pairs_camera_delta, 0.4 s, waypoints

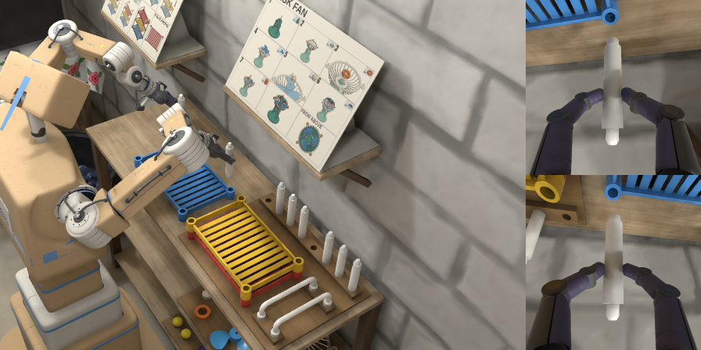R -108 -58 2038, 48 25 84, -65 -54 53, 18, tips 0 -17 146, 0 17 146. L -280 -230 2213, 57 34 75, -48 -61 64, 16, tips 0 16 145, 0 -17 146. Base. Camera 1528, 4 -73 -68

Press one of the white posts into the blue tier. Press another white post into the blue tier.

R: position x=+1 y=+40 z=+28 rotation rx=+0.8 ry=+0.1 rz=+0.0 grip=-15 thumb thumb_x=+0 thumb_y=+14 thumb_z=-6 index index_x=+0 index_y=-21 index_z=-9 | L: position x=+2 y=+34 z=+30 rotation rx=-0.7 ry=+0.9 rz=-1.0 grip=-15 thumb thumb_x=+0 thumb_y=-28 thumb_z=-16 index index_x=+0 index_y=+43 index_z=-29 | base forward=+0 left=+0 turn_left=+0.0
